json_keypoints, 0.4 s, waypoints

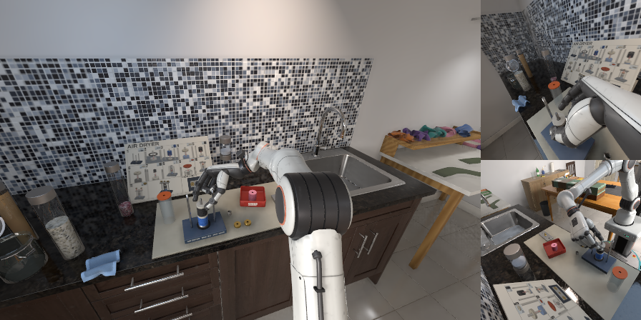R 640 140 138, -41 59 -69, 82 57 0, 27, tips 21 33 176, 22 101 178, 9 61 104, -14 58 89, -31 56 81. Camera 31 135 618, 86 -20 -46, -23 -97 0
{"arm": {"points": [689.2, 68.5, 221.1, 620.5, 126.2, 138.0, 659.2, 153.2, 138.1], "thumb": [21.2, 32.6, 176.4], "index": [21.7, 100.8, 178.2], "middle": [8.7, 61.4, 104.0], "ring": [-13.8, 58.3, 89.3], "little": [-30.7, 56.0, 81.3]}}

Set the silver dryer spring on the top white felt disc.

{"arm": {"points": [689.3, 68.1, 227.1, 620.5, 125.8, 144.0, 659.3, 152.8, 144.1], "thumb": [21.4, 33.1, 176.5], "index": [21.5, 100.1, 178.1], "middle": [9.2, 62.3, 105.1], "ring": [-13.8, 57.1, 94.1], "little": [-29.7, 56.0, 84.3]}}
